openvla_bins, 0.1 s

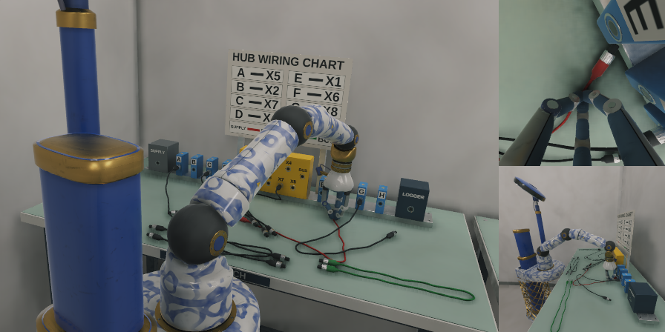R 265 151 1301, -7 94 33, 100 4 7, 0, tips 0 -4 148, 5 4 149, -5 4 149. Base. Camera 545, 6 -95 -31

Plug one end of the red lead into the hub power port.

128 128 126 128 128 128 44 128 128 128 128 128 128 128 128 128 128 128 128
